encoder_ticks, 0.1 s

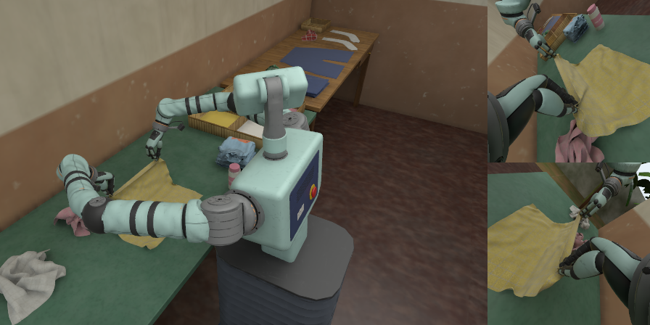R joints 84 46 -76 63 141 -69 -38, 601 -124 165, 0 0 -100, 16 99 0, 0, tips 14 34 105, 18 43 106, 3 37 104. L joints 84 44 -75 58 144 -75 -43, 604 129 166, -1 0 -100, -8 100 0, 0, tips 10 -35 105, 18 -40 105, 3 -40 105. Torso joints 250. Base. Camera -245 737 1016, 37 -71 -60, -88 -47 2
3005,2570,1181,2766,3647,1260,1613,0,14,34,105,18,43,106,3,37,104,3002,2548,1200,2708,3690,1191,1558,0,10,-35,105,18,-40,105,3,-40,105,250,0,0,2048

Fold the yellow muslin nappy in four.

2999,2569,1182,2767,3643,1265,1610,0,17,65,88,15,21,95,4,30,99,2995,2546,1201,2705,3686,1195,1551,0,16,-65,88,15,-21,94,4,-31,100,250,0,0,2048
